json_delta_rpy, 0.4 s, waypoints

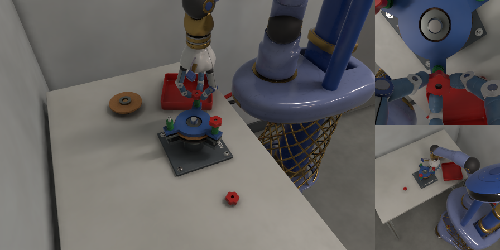R 421 147 144, 0 -1 -100, 46 -89 0, 24, tips 0 -20 146, 17 15 146, -17 7 144. Camera 673 758 647, -25 -68 -69, -94 35 -1

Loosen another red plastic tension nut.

{"arm": {"position": {"x": 2.8, "y": 1.3, "z": 0.2}, "rotation": {"roll": 0.3, "pitch": 0.0, "yaw": 52.5}, "grip": 0.07, "thumb": {"thumb_x": 0.0, "thumb_y": 14.1, "thumb_z": -6.3}, "index": {"index_x": -12.5, "index_y": -23.2, "index_z": -11.0}, "middle": {"middle_x": 18.1, "middle_y": 0.7, "middle_z": -7.1}}}
